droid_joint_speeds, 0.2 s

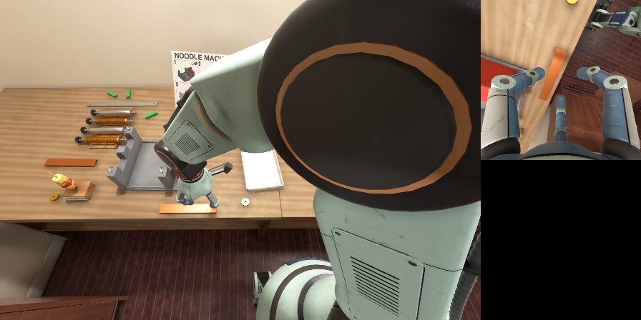R joints -50 22 118 -6 38 -118, 269 324 126, -1 -2 -100, -99 13 0, 58, tips 0 -37 146, 32 19 147, -32 19 147. Torso joints 321. Base. Head 0 57. Camera 38 210 696, 54 0 -84, 0 -100 0

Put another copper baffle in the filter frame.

[-0.19, 0.48, -0.52, 0.02, 0.04, -0.25, 0.59, 0.000, 0.000, 0.000, 0.000, 0.000, 0.000, 0.000, 0.000, 0.000, 0.000, 0.000, 0.000, 0.00, 0.00, 0.00]
